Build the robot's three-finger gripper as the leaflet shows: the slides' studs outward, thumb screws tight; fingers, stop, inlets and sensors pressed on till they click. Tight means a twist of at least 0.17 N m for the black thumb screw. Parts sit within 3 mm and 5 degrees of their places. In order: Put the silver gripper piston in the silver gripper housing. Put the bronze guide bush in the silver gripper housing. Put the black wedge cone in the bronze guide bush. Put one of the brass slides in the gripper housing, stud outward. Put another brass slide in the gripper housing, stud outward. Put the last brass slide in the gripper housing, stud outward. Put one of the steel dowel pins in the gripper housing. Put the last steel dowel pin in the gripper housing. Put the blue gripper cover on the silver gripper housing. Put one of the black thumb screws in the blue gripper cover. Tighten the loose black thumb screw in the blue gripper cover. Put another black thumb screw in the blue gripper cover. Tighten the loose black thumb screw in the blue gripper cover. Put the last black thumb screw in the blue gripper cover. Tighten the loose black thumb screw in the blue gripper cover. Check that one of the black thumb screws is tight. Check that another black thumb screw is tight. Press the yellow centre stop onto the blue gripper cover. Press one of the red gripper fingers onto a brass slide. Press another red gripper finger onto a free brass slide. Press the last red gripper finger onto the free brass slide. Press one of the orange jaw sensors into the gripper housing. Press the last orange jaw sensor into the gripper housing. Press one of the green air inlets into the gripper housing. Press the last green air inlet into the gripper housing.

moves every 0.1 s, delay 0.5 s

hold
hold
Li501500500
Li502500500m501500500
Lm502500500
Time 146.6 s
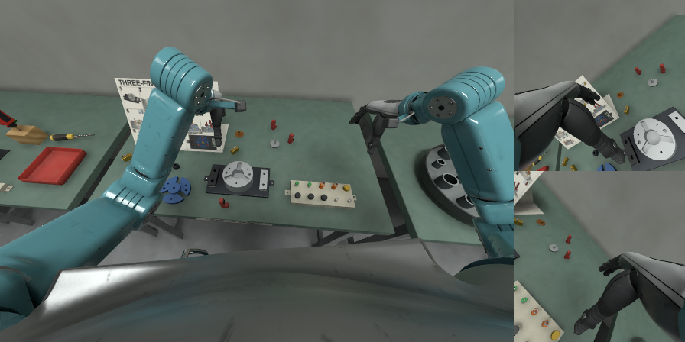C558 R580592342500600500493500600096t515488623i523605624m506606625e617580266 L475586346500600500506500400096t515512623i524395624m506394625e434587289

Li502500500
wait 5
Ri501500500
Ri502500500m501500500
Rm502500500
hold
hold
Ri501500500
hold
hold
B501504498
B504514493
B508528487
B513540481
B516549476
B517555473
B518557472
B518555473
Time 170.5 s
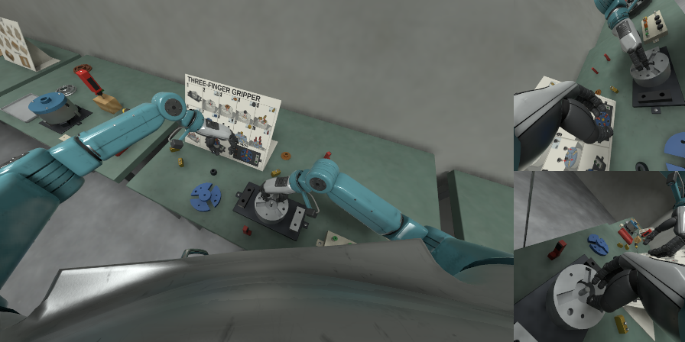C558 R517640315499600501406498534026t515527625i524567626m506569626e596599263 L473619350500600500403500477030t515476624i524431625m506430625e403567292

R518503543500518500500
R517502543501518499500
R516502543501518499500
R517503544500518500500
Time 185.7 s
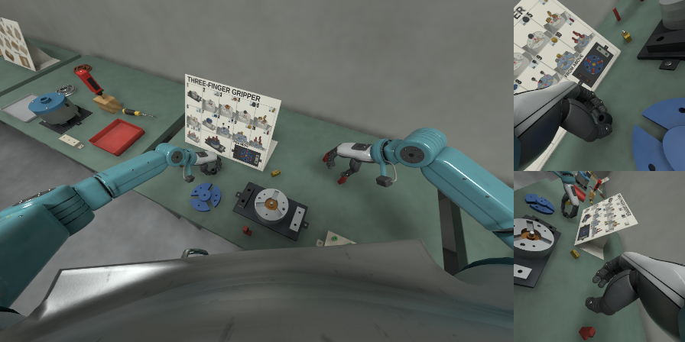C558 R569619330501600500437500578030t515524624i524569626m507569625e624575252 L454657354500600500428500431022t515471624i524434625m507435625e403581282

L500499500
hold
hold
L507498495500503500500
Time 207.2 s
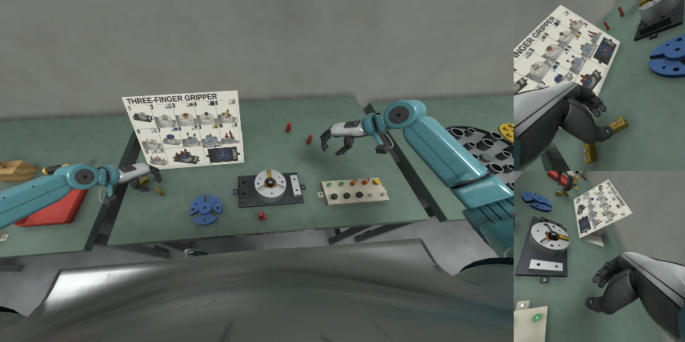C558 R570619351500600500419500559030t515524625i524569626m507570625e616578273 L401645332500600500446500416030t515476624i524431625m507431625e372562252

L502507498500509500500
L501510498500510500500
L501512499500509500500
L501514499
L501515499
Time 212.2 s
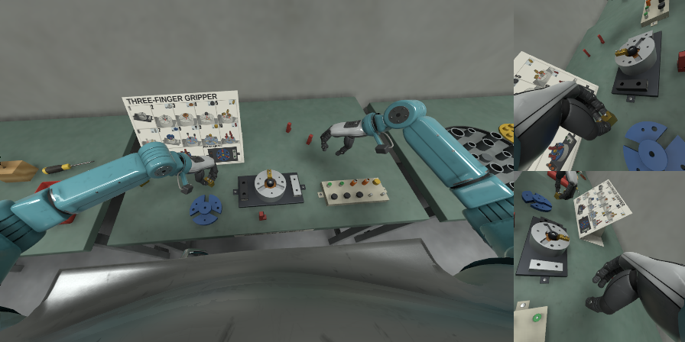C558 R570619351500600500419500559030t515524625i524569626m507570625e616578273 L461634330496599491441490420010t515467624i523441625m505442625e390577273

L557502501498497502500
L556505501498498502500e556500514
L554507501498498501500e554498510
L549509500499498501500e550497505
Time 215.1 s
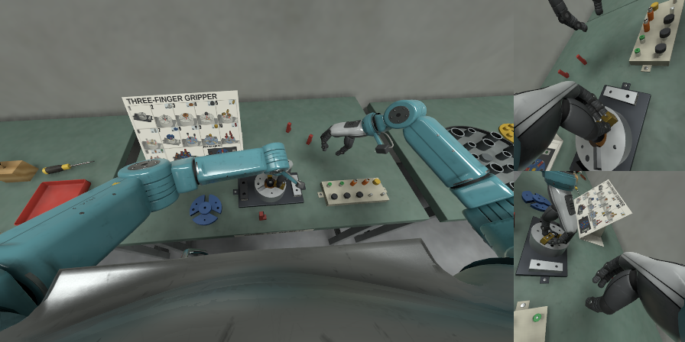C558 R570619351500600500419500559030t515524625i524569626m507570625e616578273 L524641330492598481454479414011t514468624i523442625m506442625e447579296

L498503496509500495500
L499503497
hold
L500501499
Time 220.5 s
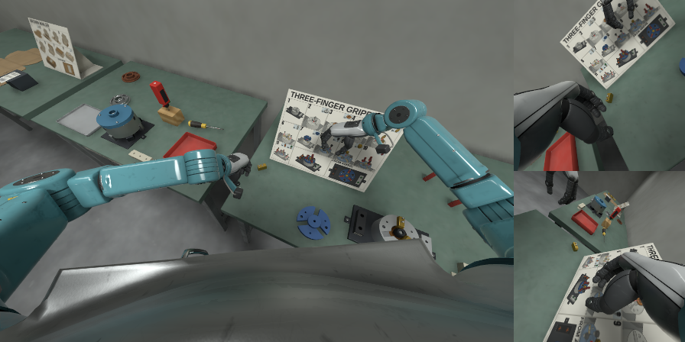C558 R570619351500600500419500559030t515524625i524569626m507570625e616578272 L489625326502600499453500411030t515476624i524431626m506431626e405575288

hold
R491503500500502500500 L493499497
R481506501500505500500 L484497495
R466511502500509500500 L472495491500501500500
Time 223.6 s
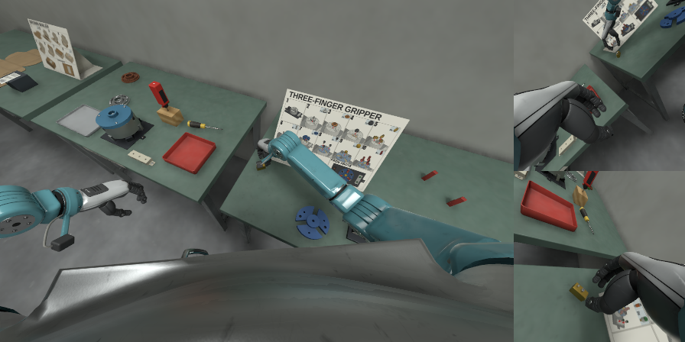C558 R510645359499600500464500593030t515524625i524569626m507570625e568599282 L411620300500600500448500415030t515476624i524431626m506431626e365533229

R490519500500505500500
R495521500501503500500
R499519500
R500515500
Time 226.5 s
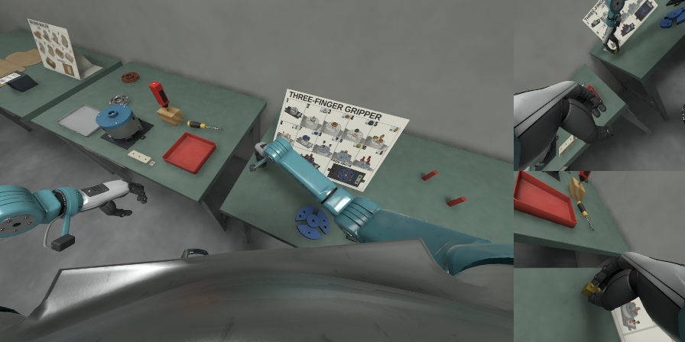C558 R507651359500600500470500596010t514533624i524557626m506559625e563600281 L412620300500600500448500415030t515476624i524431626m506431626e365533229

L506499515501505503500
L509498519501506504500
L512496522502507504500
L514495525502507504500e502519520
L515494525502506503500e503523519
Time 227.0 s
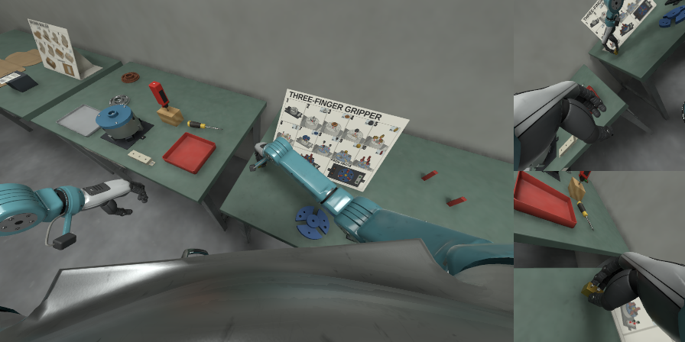C558 R507651359500600500470500596011t514533624i524557626m506559625e563600281 L412619302499600500446500416030t515476624i524431626m506431626e365534230

L516494524502505502500e505528517
L515492524502504501500e507531515
L513492522e508533512
L509492519501501499500e510533508
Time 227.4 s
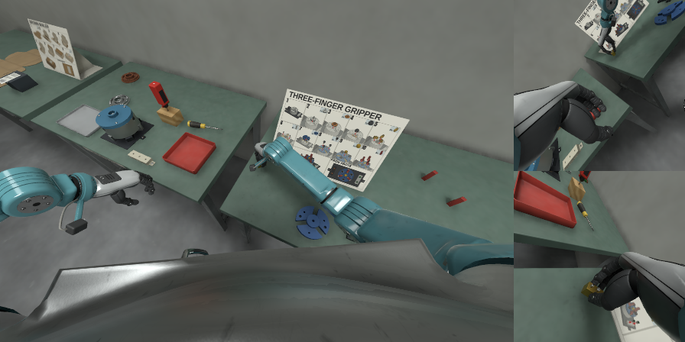C558 R507651359500600500470500596011t514533624i524557626m506559625e563600281 L416619309494600502439498420030t515476624i524431626m506431626e365539237

L505493515501499498500e511532504
Ri497486495 L500494511500498497500e512531500
L496496507499497497500e513530498
L493498504498496497500e512527495
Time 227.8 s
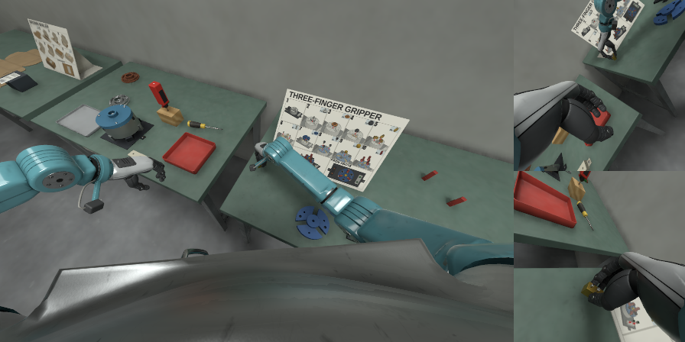C558 R507651359500600500470500596011t514533624i524557626m506559625e563600281 L422616320491599505434498425030t515476624i524431626m506431626e367551244

L492499501498495497500e511523494
L491500499497496497500e510519494
L492501498497497498500e508515494
L494502498498497498500e506511495
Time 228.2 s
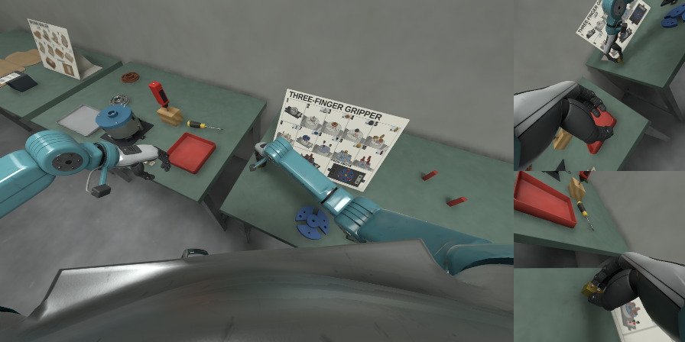C558 R507651359500600500470500596011t514533624i524557626m506559625e563600281 L425613326494600506434500425030t515476624i524431626m506431626e372564246

L496501498e504507496
hold
hold
hold
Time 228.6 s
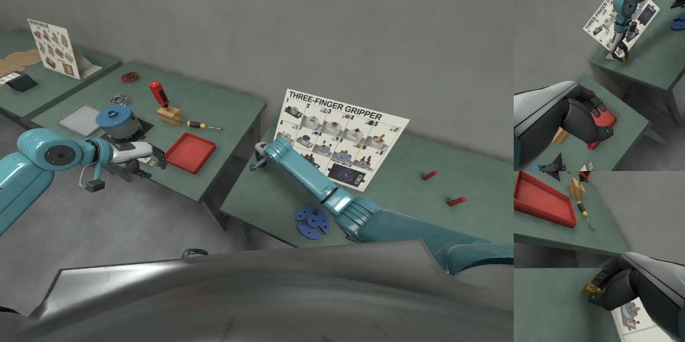C558 R507650359500600500470500596011t514533624i523558626m506559625e563600281 L421612327498600502438500421030t515476624i524431626m506431626e376574244

R500494494499499500500
R500487486497497499500
R500478477495496498500e516499500
R500471469494494498500e521496504
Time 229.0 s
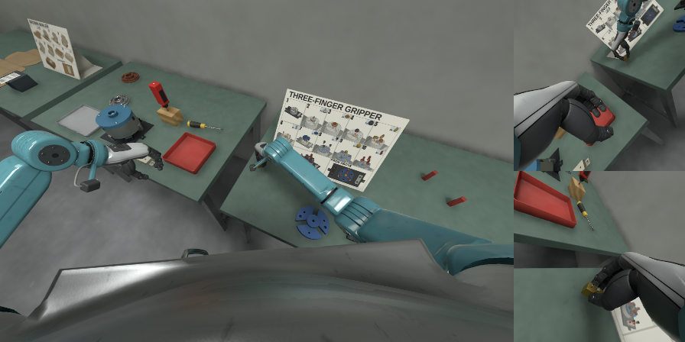C558 R507651359500600500470500596011t514533624i523558626m506559625e563600281 L420613326500600500441500420030t515476624i524431626m506431626e378577242

R500466464493493498500e519496503
R501464461492493498500
R501464461492493498500i498485494m500491496
R501467464492493498500
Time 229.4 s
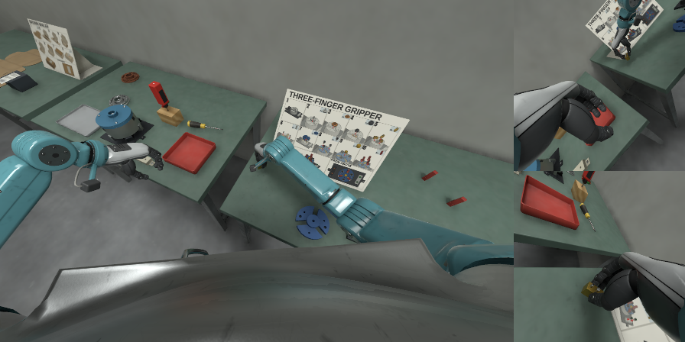C558 R507647355501600498468503595011t514533624i523558626m506559625e564601281 L420613326500600500441500420030t515476624i524431626m506431626e378577242

R500474473493495498500
R500483482495497499500
R500491491497498499500
hold
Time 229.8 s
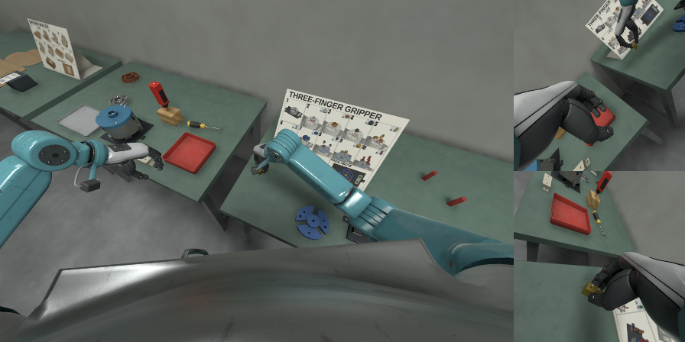C558 R507633340504599489459512591010t514533624i523558626m506559625e571600281 L420613326500600500441500420030t515476624i524431626m506431626e378577242

hold
R500500500
hold
B499497496
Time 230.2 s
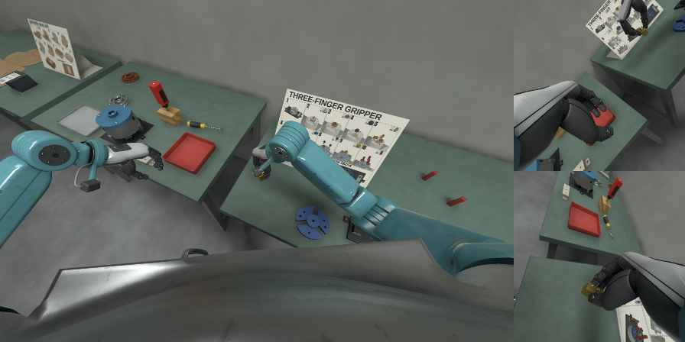C558 R508623329507598481454520586010t514533624i524557626m506559625e572599281 L420613326500600500441500420030t515476624i524431626m506431626e378577242

Rt505522493 B497489486
B493478472
B489467458
B486458447
B483451438
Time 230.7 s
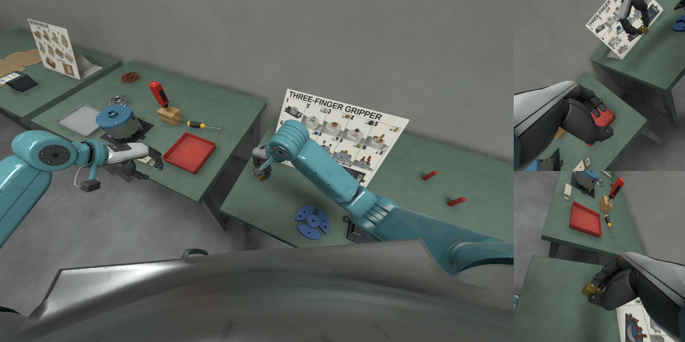C558 R508623329508598481453521586010t514533624i524557626m506559625e572599282 L420613326500600500441500420030t515476624i524431626m506431626e378577242

B481447431
B480445428
B480445428
B481448432
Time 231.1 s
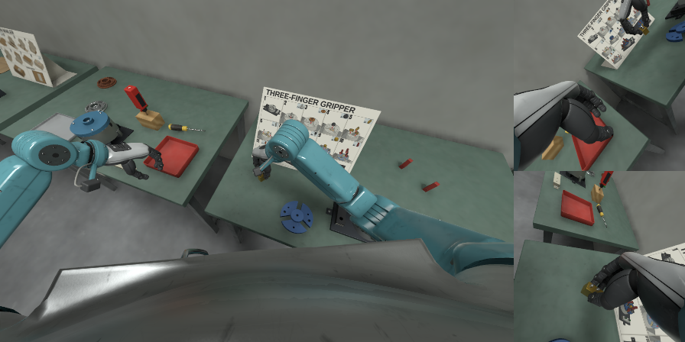C558 R508623329508598481454521586011t515533625i524557626m506559625e569599284 L420613326500600500441500420030t515476624i524431626m506431626e376577240

B483453439
B486460448
Ri497484493m500492497 B490469459
L498501500 B493480473
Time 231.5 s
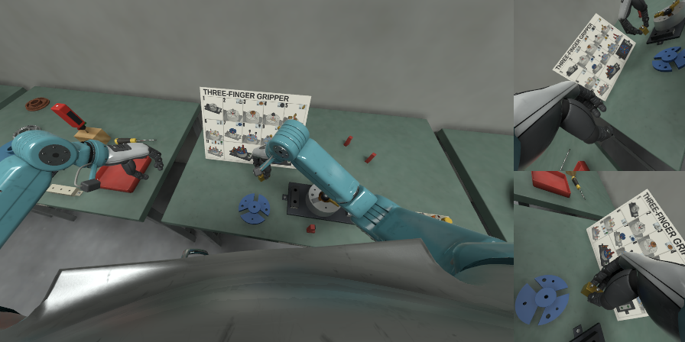C558 R508623329507598481453521586011t515533625i524557626m506559625e567599284 L420613326500600500441500420030t515476624i524431626m506431626e375577240

B497491488
hold
hold
hold
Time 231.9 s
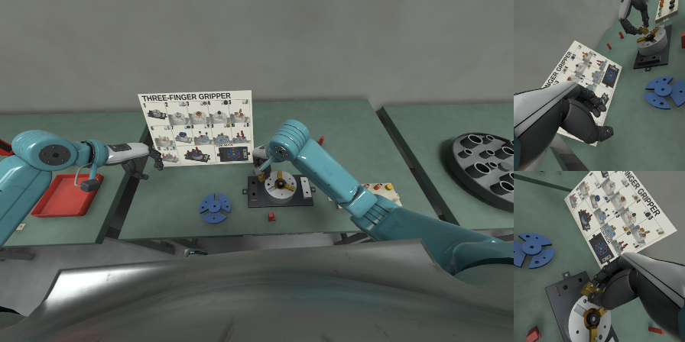C558 R507623329507598481453520586011t515533625i524557626m506559625e569599283 L419613326500600500441500420030t515476624i524431626m506431626e376577241

hold
hold
hold
hold
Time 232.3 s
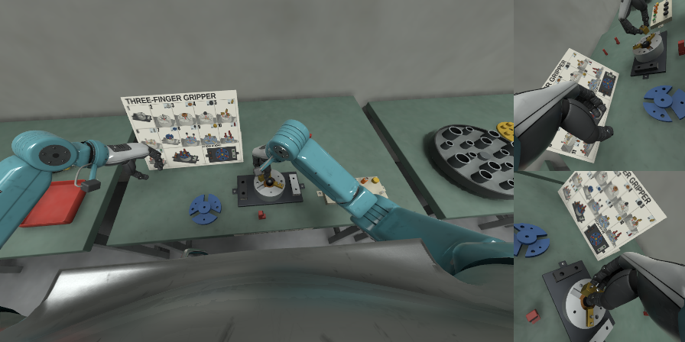C558 R508623329507598481453520586010t515532625i525556626m507559625e573599282 L420613326500600500441500420030t515476624i524431626m506431626e379577243

R500506500
R499514499
R498523499
R498528499
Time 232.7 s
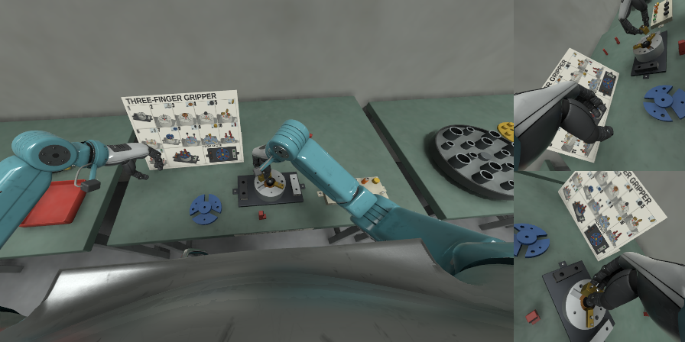C558 R508623329508598481453521586010t515532625i525556626m507559625e572599282 L420613326500600500441500420030t515476624i524431626m506431626e378577242

R499526499
R500519500500500501500t506523492
R500510500
R500505500
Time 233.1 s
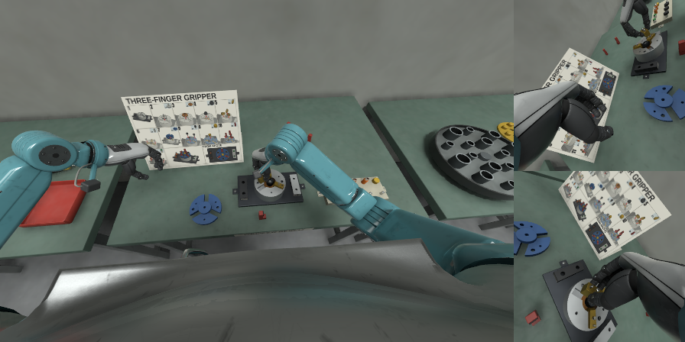C558 R507627329507598481453521586010t515532625i525556626m507559625e572599281 L420613326500600500441500420030t515476624i524431626m506431626e378577242

R500502500
R500501500
hold
hold
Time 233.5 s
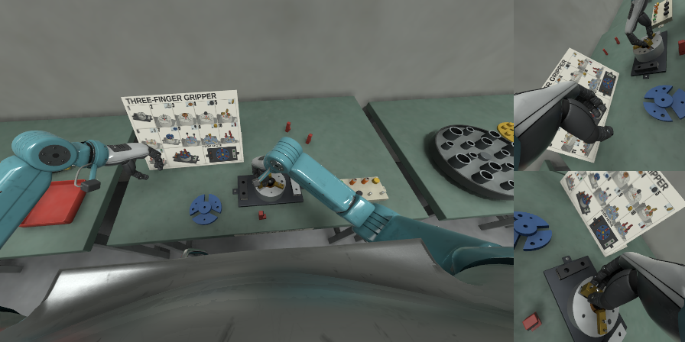C558 R507637329507598480453521586010t515532625i525556626m507559625e573601277 L420613326500600500441500420030t515476624i524431626m506431626e378577242

hold
R500502501501500499500
R500505502502501498500
R500506501
R500505500
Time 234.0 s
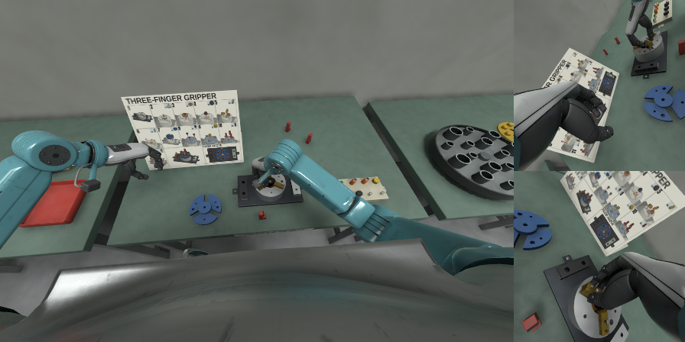C558 R507638329507598481453520586011t515532625i525556626m507559625e573602277 L420613326500600500441500420030t515476624i524431626m506431626e378577242

R500503501
hold
R499500502
R499500502
R499501502
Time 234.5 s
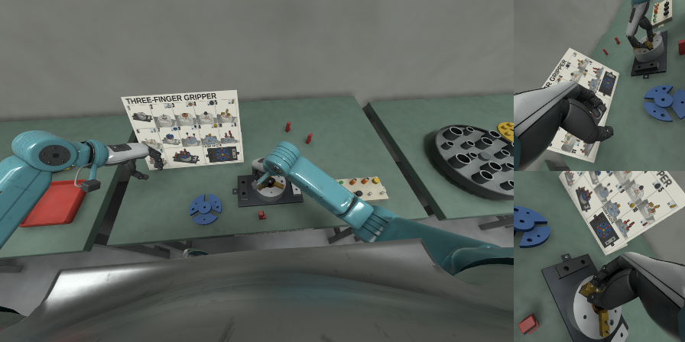C558 R507639329508598482454520587011t515532625i525556626m507559625e573602276 L420613326500600500441500420030t515476624i524431626m506431626e378577242

R499501502
R500501500504500503500
R501501498508500505500
R503503495512500506500
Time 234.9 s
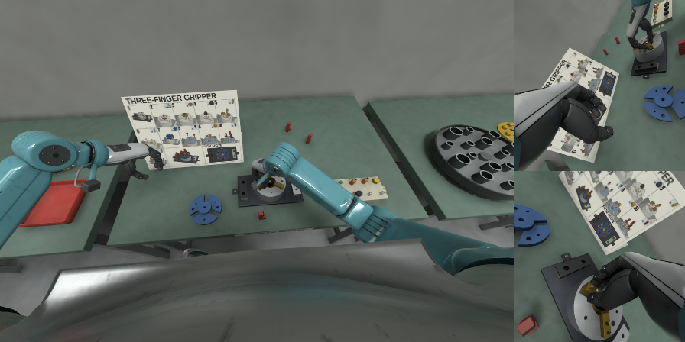C558 R507640330508598482454520587011t515532625i525556626m507559625e573602276 L420613326500600500441500420030t515476624i524431626m506431626e378577242

R504504494513500507500
R503505494509500505500
R502505496i495484493m499494497
hold
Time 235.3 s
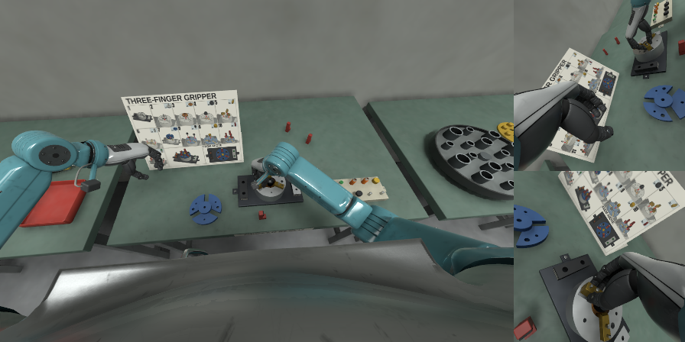C558 R507641330507598484454517587010t516532625i525556626m507558625e573602276 L420613326500600500441500420030t515476624i524431626m506431626e378577242

R501506498
hold
hold
hold
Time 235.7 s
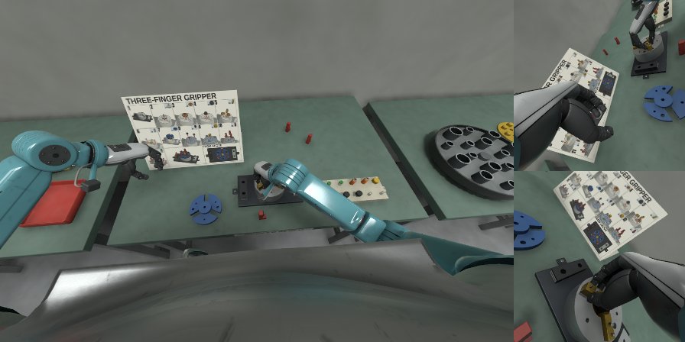C558 R507641329498600501453499588010t516532625i525556626m507558625e579604268 L420613326500600500441500420030t515476624i524431626m506431626e378577243

R501501499
R501496499
R501493499
R500491500499500499500
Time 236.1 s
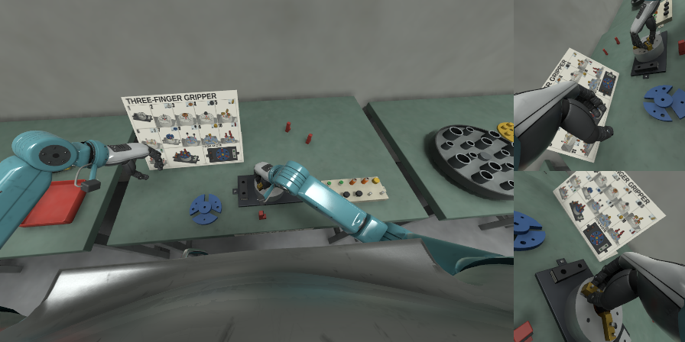C558 R507641329498600501453498588010t515532625i523556626m506558625e580604267 L420613326500600500441500420030t515476624i524431626m506431626e378577243

R499494502493500496500
R498496503487499492500
R497498503486499491500
R497498503489499493500
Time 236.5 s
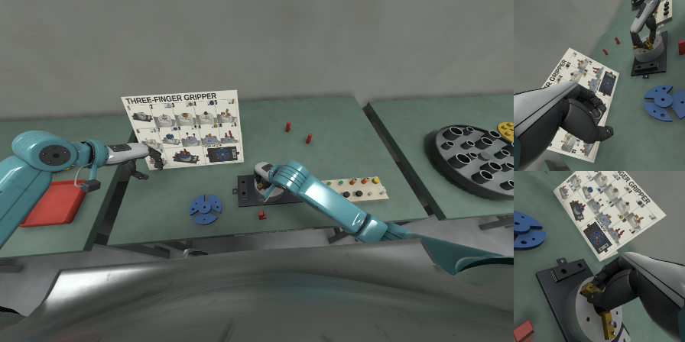C558 R507641329498600501453499588011t515532625i523556626m506558625e580604267 L420613326500600500441500420030t515476624i524431626m506431626e378577242

R499498501494499496500
hold
hold
hold
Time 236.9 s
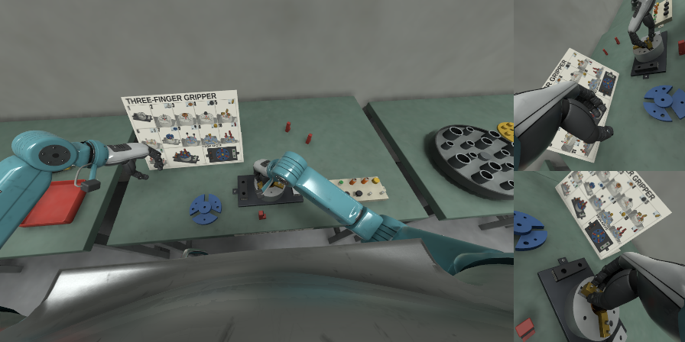C558 R507638329504600491453510588011t515532625i523556626m506558625e576603272 L420613326500600500441500420030t515476624i524431626m506431626e378577243

R500503500497499501500
R500506500494498501500
R500506500495499501500
R500504500
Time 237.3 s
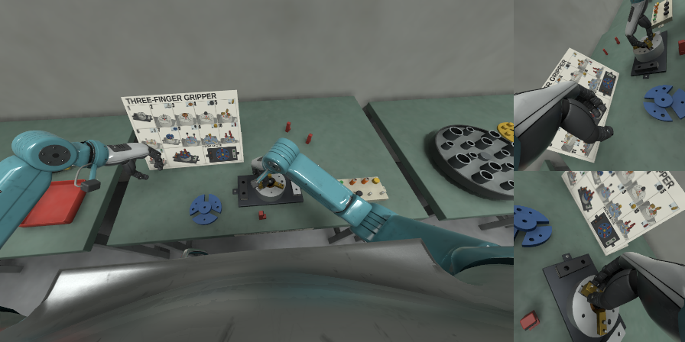C558 R507638329511598481453522586011t515532625i523556626m506558625e572601278 L420613326500600500441500420030t515476624i524431626m506431626e378577242

R500503500
R499502501
R499501502i497485493m500495498
R499501503
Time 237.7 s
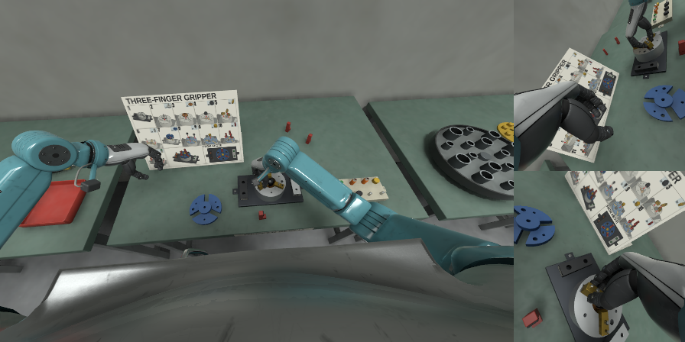C558 R507639329510597476452526584011t515532625i523556626m506558625e571601278 L420613326500600500441500420030t515476624i524431626m506431626e378577242

R499501503
R499500502501500500500
R500500500504500503500
R501501498508500505500
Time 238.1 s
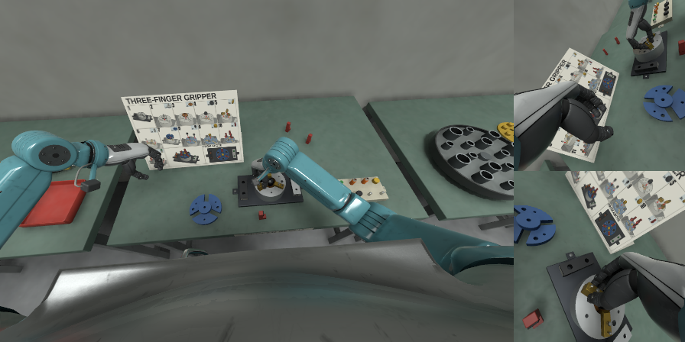C558 R507641329510596475452526584011t515532625i523556626m506558625e571601278 L420613326500600500441500420030t515476624i524431626m506431626e378577242

R503502496512500507500
R503503495513500508500t504523491i498485494
R502503495509500505500
R501503497
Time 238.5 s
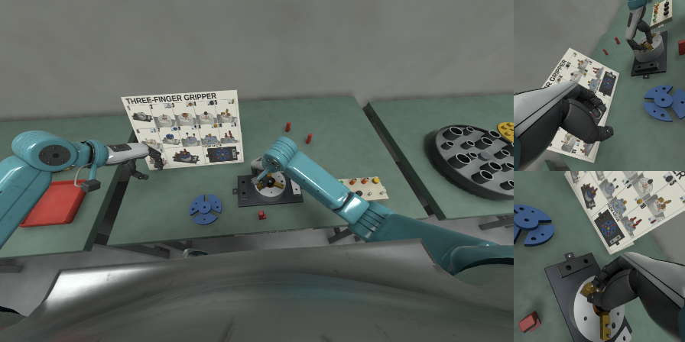C558 R506641330510597476452525584011t515532625i523557625m507559625e571601279 L420613326500600500441500420030t515476624i524431626m506431626e378577242

hold
hold
hold
hold
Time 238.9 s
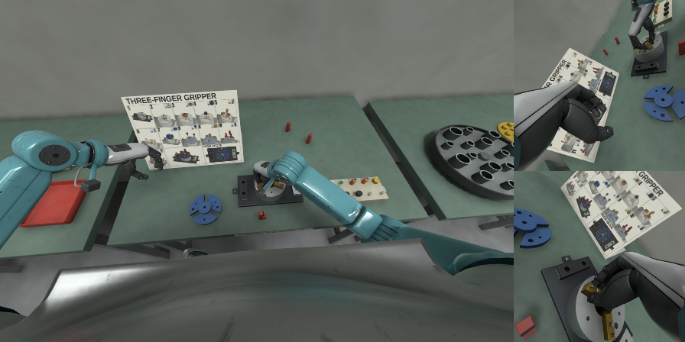C558 R507642329500600492450507586011t515532625i523557626m507559625e577603271 L420613326500600500441500420030t515476624i524431626m506431626e378577242

R500500499
hold
hold
Rt502512497i499491497m500497499 L508501504500501500500
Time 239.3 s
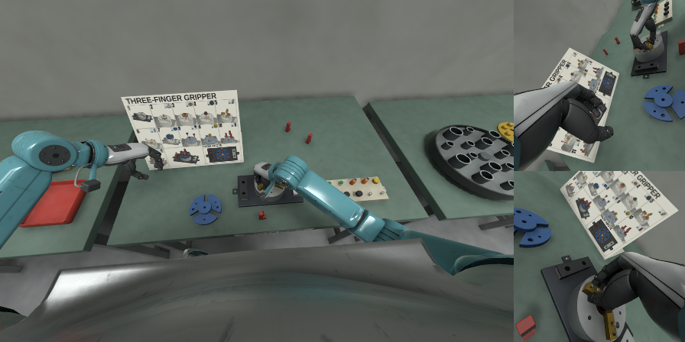C558 R507643328500600494450505586011t515533625i523557626m507559625e578604269 L420613326500600500441500420030t515476624i524431626m506431626e378577242

Rt500499500i500499500m500499500 L518503508500502500500
Ri500501500m500501500 L531505515500504500500
R500499499t500499500i499502500m500502500 L542507520500505500500
R501492499t500499500i499502500m500503500 L549507523500506500500
R504485499t500498500i500502500m500503500 L551507524501506500500
R517482499500502500500t500494500i500509499m500507500 L550507524501506500500
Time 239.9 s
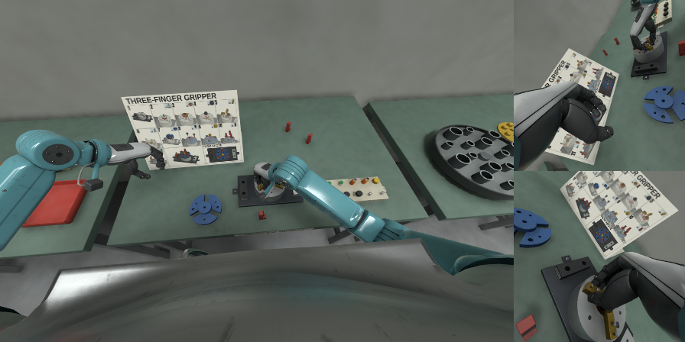C558 R507643328500600494450506586011t515532625i524558626m507560625e578604269 L422613327500600500440500420030t515476624i524431626m506431626e379578243

R531483497500504500500t500500499i501503500m499501500 L547507523500506500500
R543488496501505500500t500499500i500503500m499501500e536491489 L537505518500505500500
R550493496501506500500 L525503511501503500500
R553495496501507500500i500500499 L512502505
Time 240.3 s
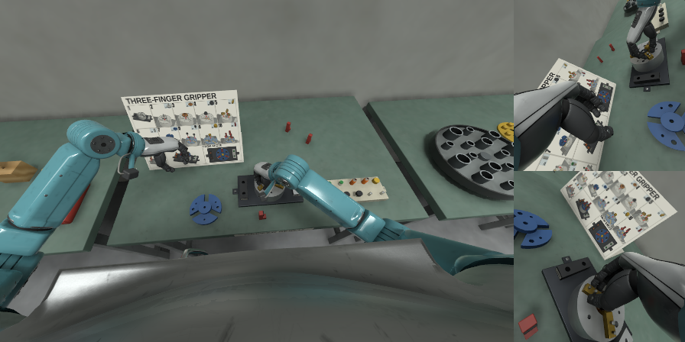C558 R508640328500600493450506586016t515530625i523560626m507562625e578604269 L440616335500600500434500425030t515476624i524431626m506431626e388585256

R553495496500507499500
R553496497500506499500t500501500
R553497497501506499500
R553498496501507500500
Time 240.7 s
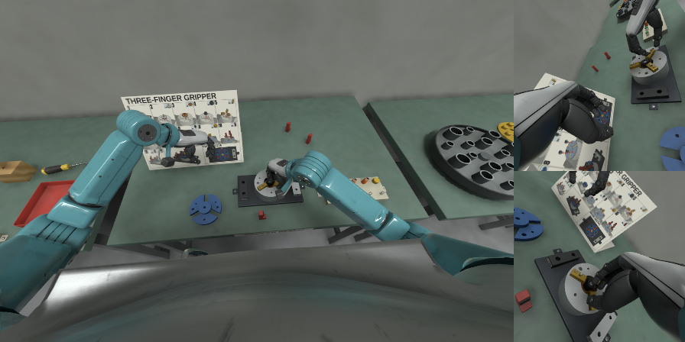C558 R522634327499600495455505589022t515528624i524565626m506565625e588602266 L457619344500600499428499430030t515476624i524431626m506431626e401589270

R554499495501507500500
R554500495501506499500
R553501496501506499500
R553503496501507499500
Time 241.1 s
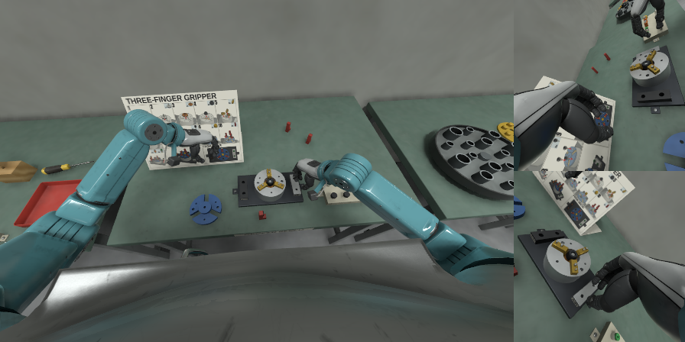C558 R544633325499600495464504593022t515528625i524565625m506565625e605594258 L459619344500600500428500431030t515476624i524431626m506431626e404590271

R554505496501507500500
R554506495500507500500
R553507496500507499500
R553507496501506499500
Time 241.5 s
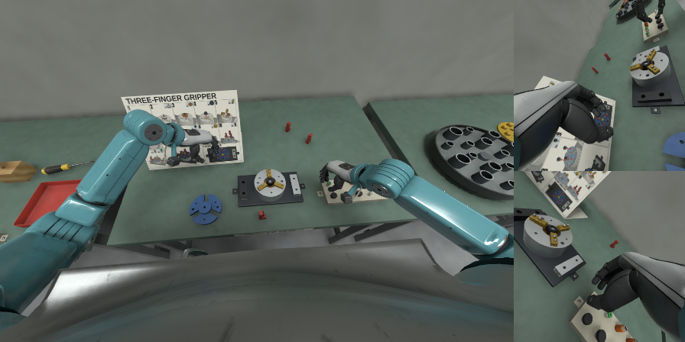C558 R567632323500600497473503596022t515528625i524565625m506565625e621581247 L459619344500600500428500431030t515476624i524431626m506431626e403590271

R552508496501506499500
R548511498501506499500
R542514501501505500500
R528515505500503500500
